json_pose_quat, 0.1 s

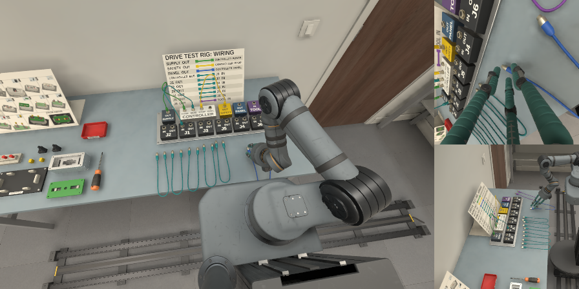R 404 -69 39, 55 8 -83, -28 -92 -27, 30. Base. Head -8 62. Camera 4 160 908, 46 -7 -88, -14 -99 0
{"arm": {"position": [0.404, -0.069, 0.039], "rotation": [0.092, -0.941, 0.174, -0.274], "gripper": 0.030}, "base": [0.000, 0.000, 0.000], "head": [-0.141, 1.082]}

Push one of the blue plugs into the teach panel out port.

{"arm": {"position": [0.411, -0.067, 0.031], "rotation": [0.094, -0.941, 0.170, -0.276]}, "head": [-0.143, 1.082]}
